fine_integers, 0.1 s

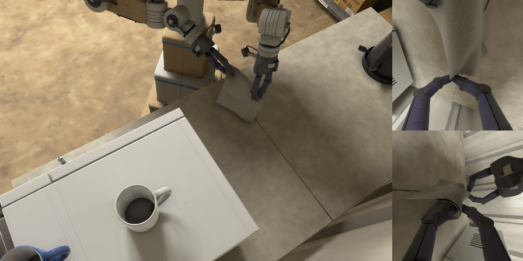R 274 198 1034, 37 84 -40, 40 25 88, 0, tips 0 -6 147, 0 10 148. L 325 311 1022, 36 13 -92, -83 49 -26, 0, tips 0 -3 143, 0 -18 145. Camera 892 197 1837, -43 -6 -90, -24 97 5
27356,19820,103409,8583,24162,16677,0,0,-593,14712,0,990,14816,32480,31149,102234,-14195,23580,-1086,0,0,-267,14302,0,-1754,14451

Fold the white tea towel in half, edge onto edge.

27342,19789,103416,8573,24166,16677,0,0,2129,13045,0,-2980,12233,32512,31152,102223,-14199,23573,-1090,0,0,-2037,13152,0,1213,13029
